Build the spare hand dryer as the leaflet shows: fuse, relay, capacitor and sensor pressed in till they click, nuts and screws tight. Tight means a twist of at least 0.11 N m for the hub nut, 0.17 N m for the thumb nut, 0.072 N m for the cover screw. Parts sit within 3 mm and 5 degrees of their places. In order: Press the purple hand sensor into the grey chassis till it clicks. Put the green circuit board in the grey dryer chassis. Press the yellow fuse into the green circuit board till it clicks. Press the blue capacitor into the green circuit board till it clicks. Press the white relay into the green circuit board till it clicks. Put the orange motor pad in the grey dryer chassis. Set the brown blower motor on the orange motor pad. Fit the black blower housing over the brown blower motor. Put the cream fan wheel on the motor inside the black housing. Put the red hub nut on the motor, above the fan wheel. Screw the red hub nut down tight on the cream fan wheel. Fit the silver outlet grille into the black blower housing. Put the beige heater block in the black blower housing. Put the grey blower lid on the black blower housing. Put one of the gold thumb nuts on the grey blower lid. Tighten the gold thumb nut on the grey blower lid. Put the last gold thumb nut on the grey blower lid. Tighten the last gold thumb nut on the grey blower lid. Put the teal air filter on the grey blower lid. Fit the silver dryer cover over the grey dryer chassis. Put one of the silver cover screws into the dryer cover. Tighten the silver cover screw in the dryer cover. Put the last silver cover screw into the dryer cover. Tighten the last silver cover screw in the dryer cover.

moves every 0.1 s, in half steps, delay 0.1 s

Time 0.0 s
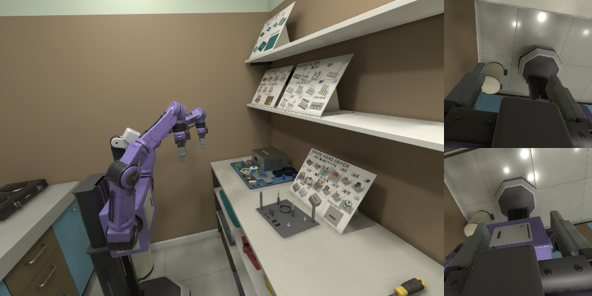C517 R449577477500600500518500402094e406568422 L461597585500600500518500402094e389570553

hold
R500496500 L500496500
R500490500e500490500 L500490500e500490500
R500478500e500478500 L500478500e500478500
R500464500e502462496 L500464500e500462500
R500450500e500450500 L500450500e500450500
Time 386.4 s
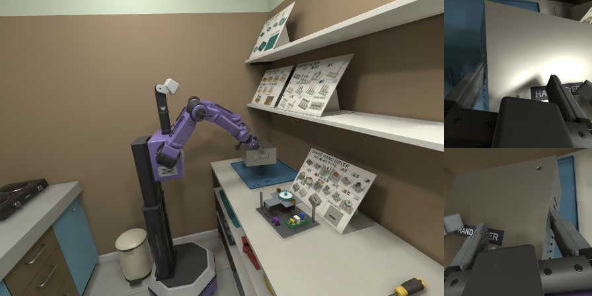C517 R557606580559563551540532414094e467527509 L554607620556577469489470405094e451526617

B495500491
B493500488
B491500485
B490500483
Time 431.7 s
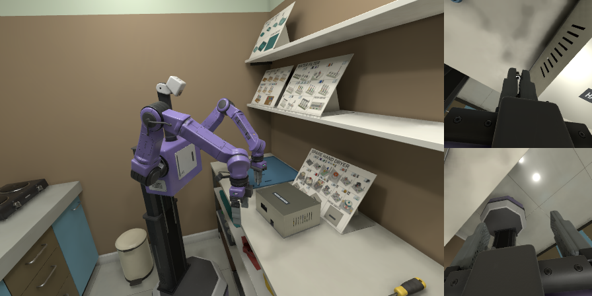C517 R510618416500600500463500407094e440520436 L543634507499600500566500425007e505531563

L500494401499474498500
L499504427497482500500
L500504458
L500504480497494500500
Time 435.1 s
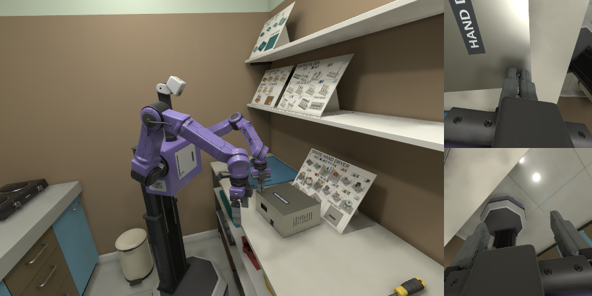C517 R510618416500600500463500407094e440520435 L543637491500600500401500513007e523558568

L499502498498650501500
L499502498498650501500e515550514
L499502498500650503500
L499502498500648500500e513550511
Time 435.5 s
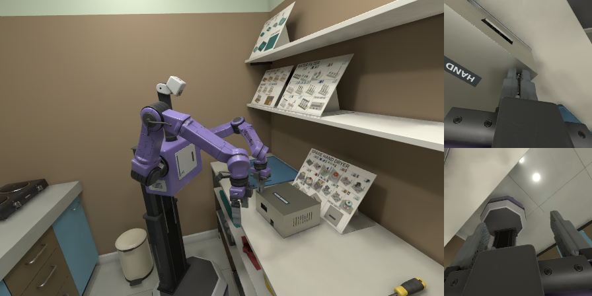C517 R510618416500600500463500407094e440520435 L543637491500600500439500579007e525565571

L497502500500648500500
L497502500500648500500e510550510
L497502500500650500500
L497502500500636500514
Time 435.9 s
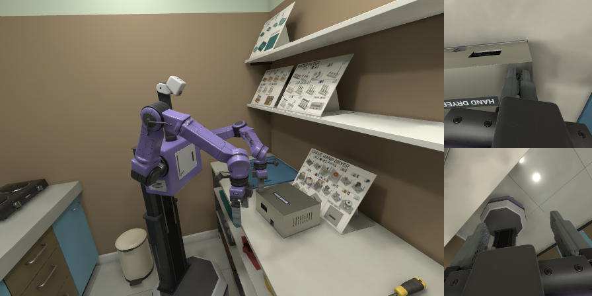C517 R510618416500600500463500407094e440520435 L543637491500600500513500599007e527572572

L499500498498562501509e502518503
L500500500500474500500
L502498499500400500500e496476495
L503498500500364500500
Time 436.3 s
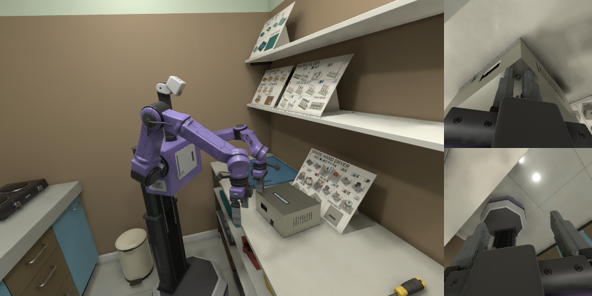C517 R510618416500600500463500407094e440520435 L542637491500600500541500591016e527573572

L501498502500352500500
L501498502500348500500e491456491
L500498500500348500500
L500500500500348500500e489458488
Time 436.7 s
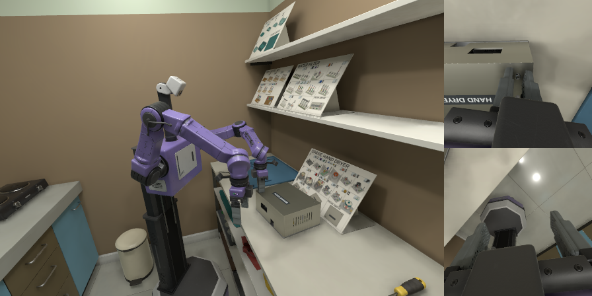C517 R510618416500600500463500407094e440520435 L543637491500600500466500594016e525566571

L500500500500348500500
L500500500500348500500e485456486
L500498500500348500500
L500498500500346500500e482454481
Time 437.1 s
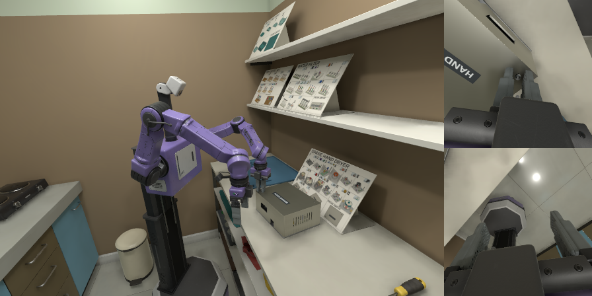C517 R510618416500600500463500407094e440520435 L543637491500600500405500530016e523559569

L500498500500346500500
L500498500500346500500e478454476
L500500500500348500500
L500500500500348500500e475454472
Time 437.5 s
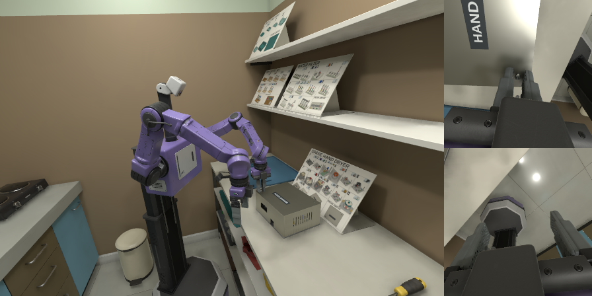C517 R510618416500600500463500407094e440521436 L543637491500600500408500460016e520552565

L500500500500348500500
L500498500500348500500e468454466
L500498500500348500500
L500498500500348500500e463458463
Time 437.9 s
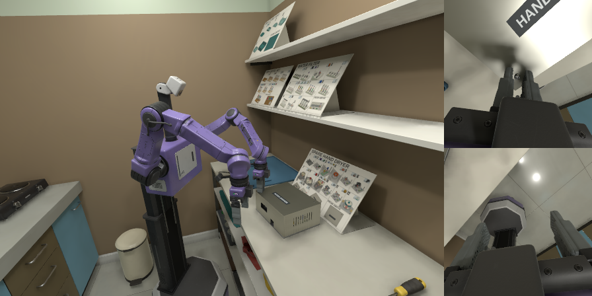C517 R510618416500600500463500407094e440520436 L543637491500600500465500406016e515544560

L500498500500346500500
L500500500500354500500
L501500502500392500500e471474469
L501500502500444500483
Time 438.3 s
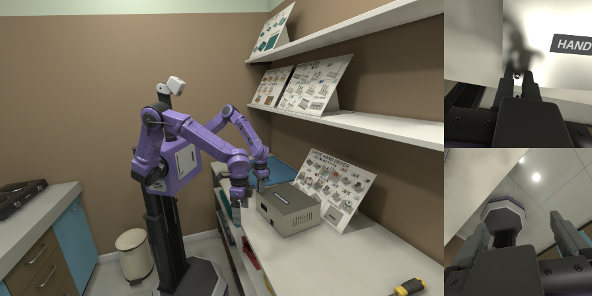C517 R510618416500600500463500407094e440520436 L542637491500600500543500410016e509538553

L501500502500518500500
L500500500500580500500e524520527
L500500500500624500500
L500500500500644500500
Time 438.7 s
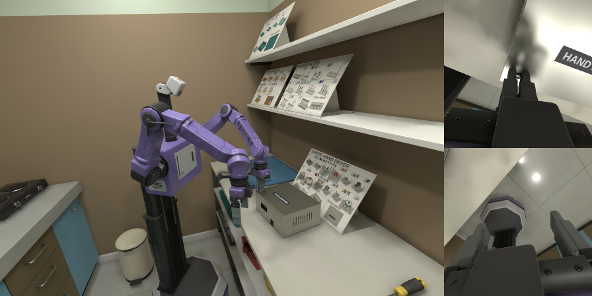C517 R510618416500600500463500407094e440520435 L542637491500600501528501404007e511540556

L502500499500650500500e542546544
L502500499498652501500
L502500499498652501500
L502500499498652501500e533552535
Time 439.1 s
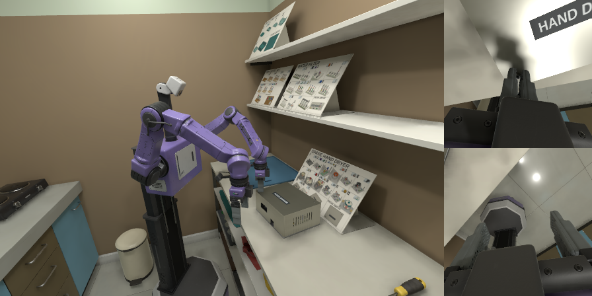C517 R510618416500600500463500407094e440520435 L542637491500600501460501409007e517547562

L502500499498652501500
L500500497498652501500e528552532
L500500497498652501500
L500500497498654501500e523552525
